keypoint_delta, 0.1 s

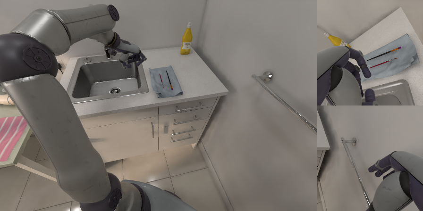R 409 217 192, 0 100 0, 62 0 78, 106, tips 16 -12 136, 28 115 137, 6 116 138, -18 116 134. L -124 372 584, -4 99 12, -84 4 -55, 5, tips 17 -32 113, 25 -70 114, 5 -37 99, -11 -30 88. Head 27 49. Camera 1442, 0 75 66, 100 0 0

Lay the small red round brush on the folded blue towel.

R500500500500500500500500500 L492496496502500500494500495i500500500m500500500r500500500 E499500
